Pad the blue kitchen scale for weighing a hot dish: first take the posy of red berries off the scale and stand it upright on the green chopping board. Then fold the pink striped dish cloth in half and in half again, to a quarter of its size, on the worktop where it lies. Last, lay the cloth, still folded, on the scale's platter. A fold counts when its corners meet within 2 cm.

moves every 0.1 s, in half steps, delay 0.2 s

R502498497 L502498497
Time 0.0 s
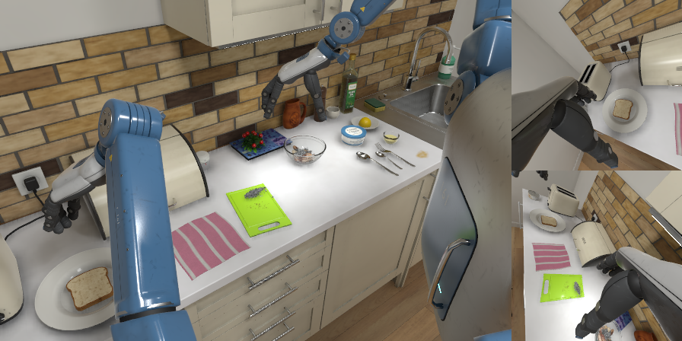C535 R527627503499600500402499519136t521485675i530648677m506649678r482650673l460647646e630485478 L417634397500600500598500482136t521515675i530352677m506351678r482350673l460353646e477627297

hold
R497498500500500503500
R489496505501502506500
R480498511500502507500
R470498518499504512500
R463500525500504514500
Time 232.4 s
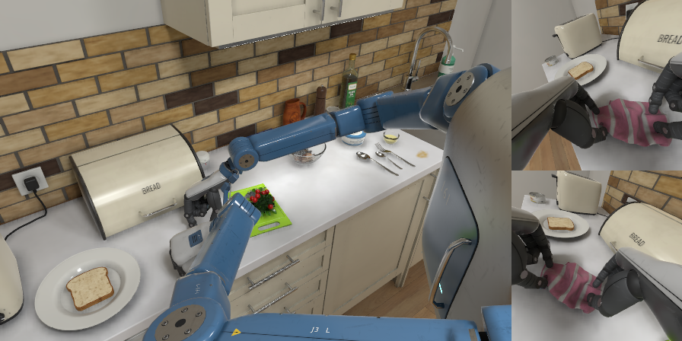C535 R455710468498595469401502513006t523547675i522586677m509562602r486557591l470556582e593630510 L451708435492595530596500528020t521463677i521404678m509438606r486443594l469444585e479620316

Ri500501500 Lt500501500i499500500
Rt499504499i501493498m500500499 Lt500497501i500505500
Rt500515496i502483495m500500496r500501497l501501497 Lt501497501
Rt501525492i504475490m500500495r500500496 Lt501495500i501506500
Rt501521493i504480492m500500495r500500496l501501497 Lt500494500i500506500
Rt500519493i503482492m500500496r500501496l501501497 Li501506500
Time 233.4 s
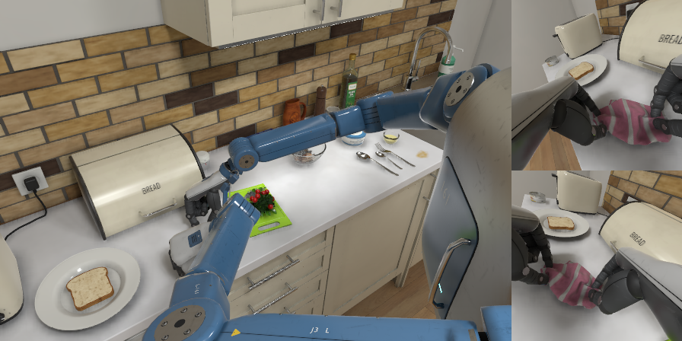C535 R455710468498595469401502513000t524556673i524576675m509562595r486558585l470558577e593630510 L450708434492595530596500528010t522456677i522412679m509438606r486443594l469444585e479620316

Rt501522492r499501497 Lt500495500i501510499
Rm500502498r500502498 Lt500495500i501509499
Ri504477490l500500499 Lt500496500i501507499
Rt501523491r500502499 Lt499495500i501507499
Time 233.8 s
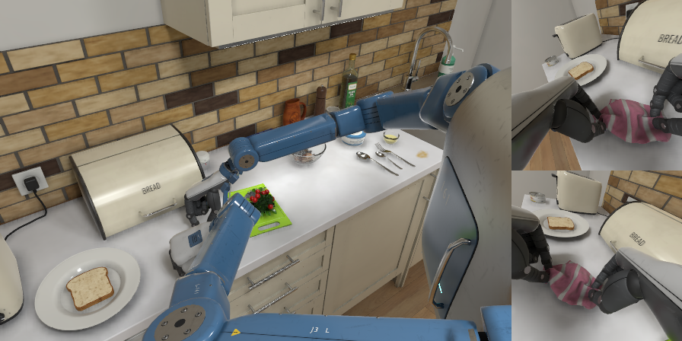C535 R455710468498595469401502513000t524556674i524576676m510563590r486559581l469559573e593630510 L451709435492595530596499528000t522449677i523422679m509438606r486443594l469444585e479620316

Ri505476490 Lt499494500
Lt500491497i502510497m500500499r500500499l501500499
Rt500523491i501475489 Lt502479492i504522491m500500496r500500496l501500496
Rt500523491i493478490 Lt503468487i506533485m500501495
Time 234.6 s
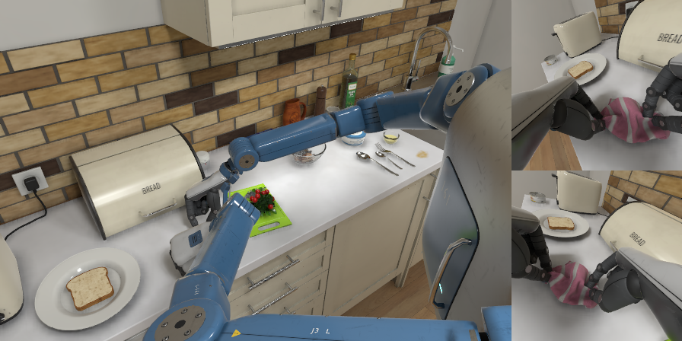C535 R455710468498595469401502513000t522560673i538570676m510564589r486561579l469559572e593630510 L451709435493595530596498528000t522446677i524427678m509439600r486443589l470444581e479621316

Ri492480490 Lm500500496r500499496l500499497
Rt506520492i494478489 Lm500500496r500499496l500499497
Ri491481491 Lm500500496r500499496l500499497
R503502500t508515494 L500504497t503468487i506532485m500499497r499499497l500499497
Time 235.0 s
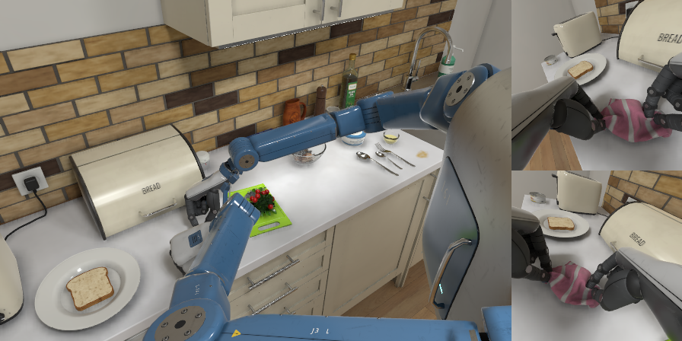C535 R455710468498595469401502513000t519564672i537570676m510564589r486561579l469559572e593630510 L451709435493595530596498528000t522446677i524427679m509438595r486442584l470442576e479621316

R503494500t514512497i503478491 L500490497t502471489i505530487m500498498r499498498e507516500
R503482500t515511498i504480492 L500474497t502473490i505528488m500498498e507522493
R504470498t515510498i503481492 L502462497t502474491i505526489r500498499
R505460496i503482492 L505456496t502478493i504522492
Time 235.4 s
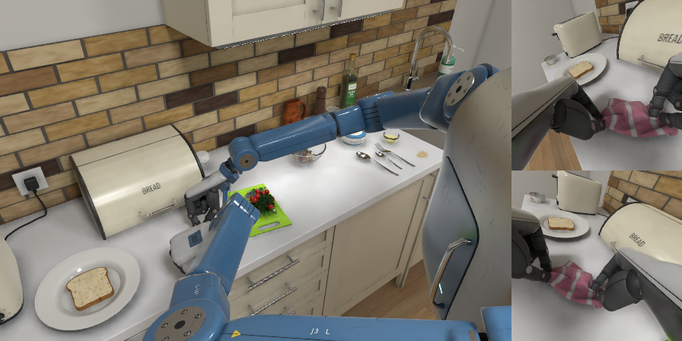C535 R455709468498595469401502513000t508565671i524574677m510564589r486561579l469559572e593629511 L451708435493595530596498528000t522446677i523427678m509437590r486441580l469441572e479621316

R503456495t514510498i502483493 L503458495500506500500t501477492i504523491
R502458497t515509498 L505462493500512500500t501483495i503517494
R503458500500498500500i503484493 L502462490499522502500t500482494i501518493
R503456500500496500500t515509499 L505458486499532502500t499483495i500516494e476464461
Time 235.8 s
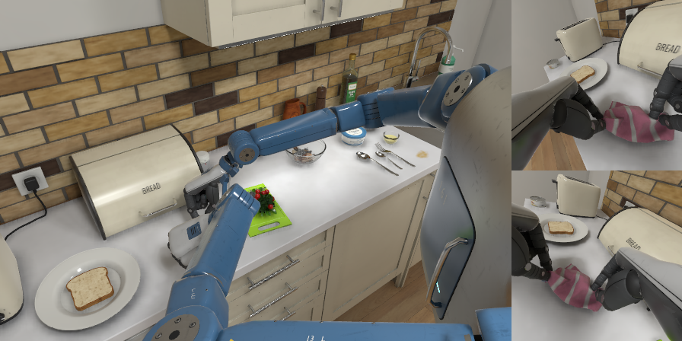C535 R455703468498595469401502513000t508565671i524573677m510564589r486561579l469559572e594627512 L451701435493595530596499527000t523447677i526427679m509436589r486439579l469441572e478621313

R502454501502494501500 L503454485499538502500t499486496i500514495e473456452
R503454500502494501500i502485494 L503456482500536500500t500484495i501516494e476460454
R504456501503494502500 L505464486498530499500t501482494i503518493
R504462501 L505474489501522498500t501480493i503520492
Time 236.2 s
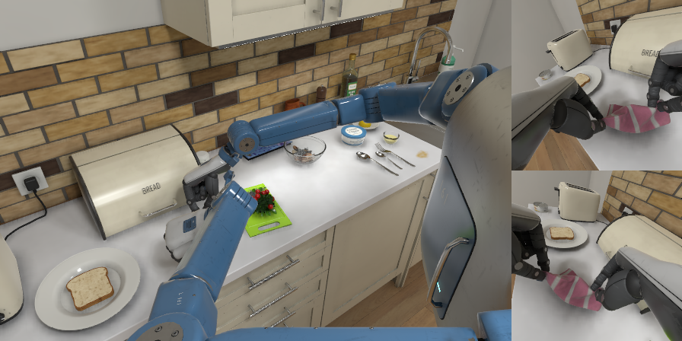C535 R455695468498595470401501511000t508564672i524573677m510564589r486561579l469559572e594623514 L452693433497596529600500508000t522447677i524426679m509436589r486439579l469441572e474614305

R503476500 L505486493501512498500t502479493i504522492
Lt501478492i504523491
L501498498t501484495i503517494
Lt500489497i502512496
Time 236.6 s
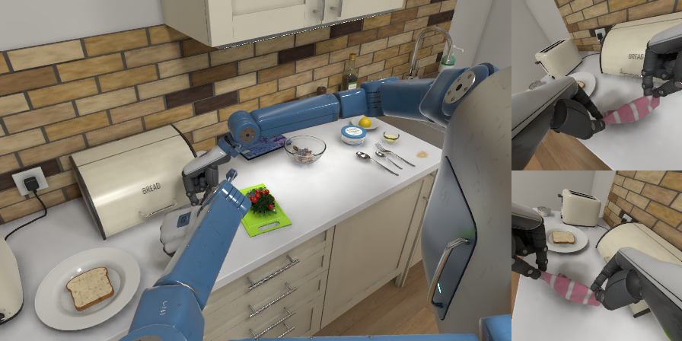C535 R456688469497596471400500509000t508564672i524573677m510564589r486561579l469559572e595619516 L452688431502596529600500492000t522446677i523426679m509436589r486439579l469441572e471610299

hold
hold
hold
hold
hold
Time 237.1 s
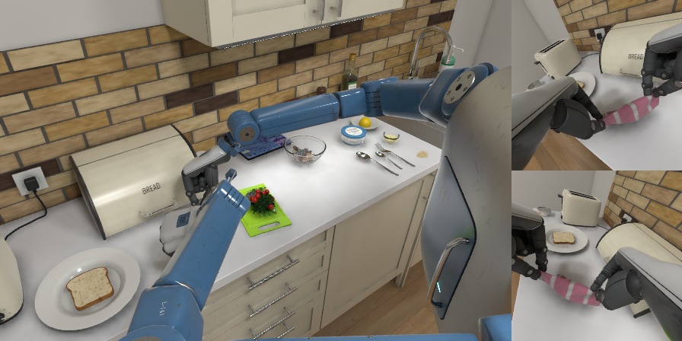C535 R455688469498596471400500509000t508564672i524573677m510564589r486561579l469559572e595619515 L452688431503596529600500492000t522447677i523426679m509436589r486439579l469441572e471610299

hold
hold
hold
hold
hold
hold
hold
hold
hold
hold
hold
Ri502485494
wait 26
Ri503485494
hold
hold
hold
Ri501485494
hold
hold
Rt515511498
R505490496500502500500 L500490497500502500500
R512474494500508497500 L499474494500510497500
R521456491499516494500 L496456492499518494500
